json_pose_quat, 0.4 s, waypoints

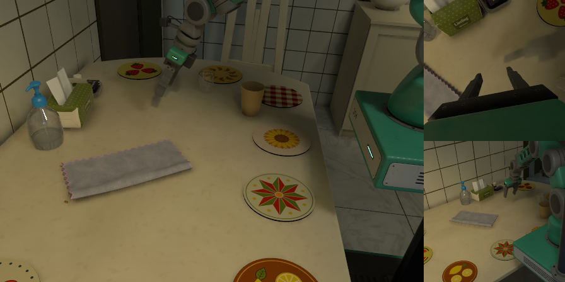R 697 -221 859, 40 -5 -91, -13 -99 0, 66. Camera 455 792 1357, 7 -83 -55, -99 -12 5
{"arm": {"position": [0.697, -0.221, 0.859], "rotation": [0.014, 0.976, -0.061, 0.207], "gripper": 0.066}}

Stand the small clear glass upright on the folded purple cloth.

{"arm": {"position": [0.654, -0.316, 0.863], "rotation": [0.027, 0.968, -0.182, 0.169], "gripper": 0.074}}
